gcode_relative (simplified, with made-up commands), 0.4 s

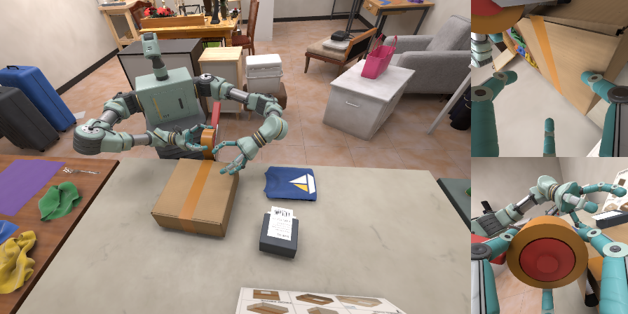R 422 113 960, 53 85 0, 58 -36 -73, 100, tips 0 -60 146, 50 26 147, -52 25 146. L 589 129 971, 0 -89 -45, 2 45 -89, 110, tips 0 62 147, 55 -32 147, -55 -32 147. Base. Camera 1132 22 1561, -68 20 -71, 34 94 -7

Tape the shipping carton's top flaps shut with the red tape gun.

T1 G91 G1 X4.3 Y-2.6 Z1.7 A1.7 B3.1 C0.0 S84.9
T2 G91 G1 X0.0 Y0.0 Z0.0 A0.0 B0.0 C0.0 S122.5
